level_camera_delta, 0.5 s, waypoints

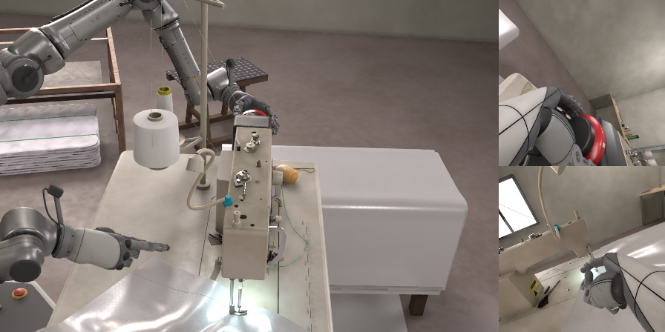R -197 813 979, 38 57 73, 89 0 -46, 0, tips 27 85 102, 31 119 131, 5 43 71, -10 41 63. L 50 758 1431, -3 -7 -100, -94 -33 5, 79, tips 11 -3 134, 25 -96 136, 6 -101 135, -11 -98 131. Camera 936, 2 53 85, 100 -5 0

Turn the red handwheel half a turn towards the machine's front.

R499500500t500500500i500500500m500500499r500500500 L500500500502500529484t500465496i498518499m501513499r500507500
